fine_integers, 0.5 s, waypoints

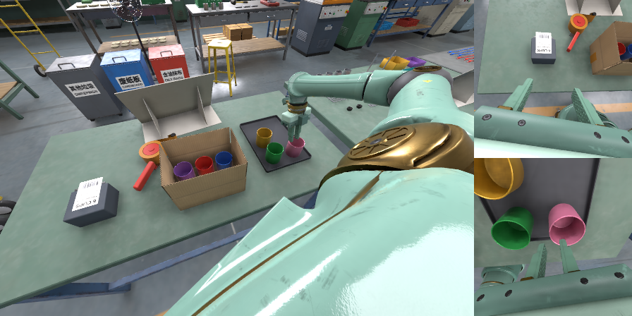R 322 -559 880, -25 5 -97, -20 -98 0, 24. L 433 266 1085, 47 -33 -82, -57 -82 0, 70. Base. Head -42 52. Camera 125 -51 1359, 46 -41 -79, -67 -74 0
32233,-55864,88004,-30761,3143,4032,2407,43251,26600,108490,27061,-8483,8507,6993,0,0,0,-7363,9058

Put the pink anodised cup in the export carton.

32168,-55340,83347,-30768,3026,4076,2407,43263,26594,108475,27062,-8482,8503,6993,-4,2,-3,-7338,9058
